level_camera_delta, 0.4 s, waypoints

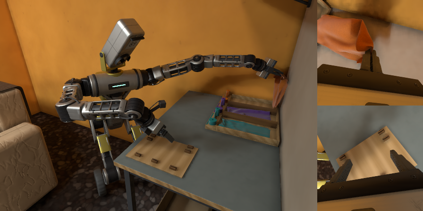R 13 471 693, 47 79 39, 64 0 -77, 100. L 703 332 1097, 93 36 3, 36 -93 1, 3. Base. Camera 1321, 0 44 90, 100 1 0

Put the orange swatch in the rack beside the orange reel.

L420599556506536540502 B500500500
